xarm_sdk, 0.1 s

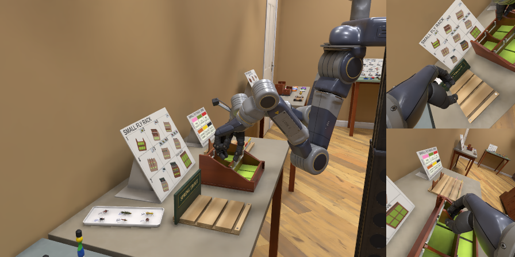R 495 28 150, 35 -4 -94, 0 -100 4, 1, tips 15 38 123, 23 54 125, 6 54 125, -10 43 56, -22 42 50. L 376 394 219, 0 0 -100, -97 24 0, 24, tips 15 -27 124, 23 -66 126, 7 -66 125, -10 -40 66, -22 -39 59. Base. Camera 112 1344 576, 37 -89 -26, -93 -38 0
right.set_servo_cartesian([494.6, 27.7, 150.2, 177.6, -20.4, 0.7])
right.set_gripper_position(8)
right.move_thumb(15.3, 38.0, 123.5)
right.move_index(23.2, 53.8, 124.7)
right.move_middle(6.3, 53.8, 124.8)
right.move_ring(-9.9, 42.8, 55.7)
right.move_little(-22.0, 41.8, 50.4)
left.set_servo_cartesian([376.3, 393.6, 219.2, -179.8, 0.0, -104.0])
left.set_gripper_position(210)
left.move_thumb(14.9, -27.3, 124.5)
left.move_index(23.5, -66.1, 125.6)
left.move_middle(6.6, -66.0, 125.5)
left.move_ring(-9.6, -40.1, 66.0)
left.move_little(-21.7, -39.3, 59.3)
base.move(0.0, 0.0, 0.0)

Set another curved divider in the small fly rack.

right.set_servo_cartesian([498.1, 23.7, 147.5, 178.1, -19.9, 1.0])
right.set_gripper_position(0)
right.move_thumb(17.3, 55.5, 116.6)
right.move_index(21.6, 45.8, 121.3)
right.move_middle(5.5, 45.2, 120.5)
right.move_ring(-10.0, 43.0, 55.6)
right.move_little(-21.6, 41.8, 50.3)
left.set_servo_cartesian([376.1, 393.9, 219.2, -179.8, 0.0, -104.0])
left.set_gripper_position(214)
left.move_thumb(14.8, -26.7, 124.4)
left.move_index(22.8, -66.7, 125.6)
left.move_ring(-9.6, -40.0, 65.5)
left.move_little(-21.6, -39.3, 59.4)
base.move(0.1, 0.0, 0.0)
